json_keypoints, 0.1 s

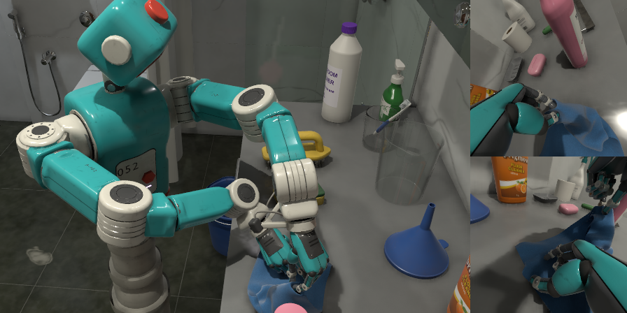R 428 128 11, 28 56 -78, 89 -45 0, 16, tips 10 13 82, 10 49 83, 4 28 49, -6 27 43, -14 26 39. L 493 38 84, -17 -19 -97, -98 2 17, 0, tips 8 -26 80, 12 -36 81, 4 -29 42, -6 -28 37, -14 -28 34. Camera 789 -336 654, -62 53 -58, 65 76 1
{"right": {"points": [394.3, 61.0, 104.5, 412.0, 136.1, 10.8, 444.4, 119.6, 10.8], "thumb": [10.0, 12.6, 82.4], "index": [10.1, 49.1, 82.6], "middle": [4.3, 28.5, 48.6], "ring": [-6.2, 26.6, 43.4], "little": [-14.0, 25.7, 39.5]}, "left": {"points": [514.2, 60.8, 200.2, 483.6, 38.3, 85.9, 503.3, 37.8, 82.5], "thumb": [8.3, -26.3, 80.2], "index": [12.0, -36.3, 80.6], "middle": [4.1, -29.5, 41.8], "ring": [-6.2, -28.0, 37.0], "little": [-14.1, -27.8, 33.9]}}

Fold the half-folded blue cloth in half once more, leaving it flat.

{"right": {"points": [394.0, 61.0, 100.4, 411.6, 136.3, 6.8, 444.2, 119.7, 6.8], "thumb": [9.9, 12.8, 82.4], "index": [10.1, 49.6, 82.2], "middle": [4.3, 28.5, 48.2], "ring": [-6.2, 26.7, 42.9], "little": [-13.7, 25.7, 38.8]}, "left": {"points": [513.4, 60.2, 200.6, 482.8, 37.7, 86.3, 502.5, 37.2, 82.9], "thumb": [10.8, -33.6, 77.3], "index": [12.7, -28.9, 77.3], "middle": [4.1, -29.6, 41.8], "ring": [-6.3, -27.6, 37.3], "little": [-13.9, -27.8, 34.0]}}
